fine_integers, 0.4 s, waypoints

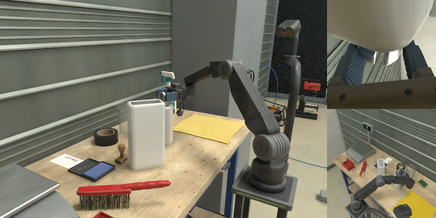R 491 -117 233, 34 94 2, -94 34 -4, 55. Camera -98 863 520, 49 -82 -29, -86 -52 1
49098,-11668,23276,-9608,13091,9317,5521

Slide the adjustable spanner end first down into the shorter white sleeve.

49112,-11655,21486,-9537,13075,9312,6921
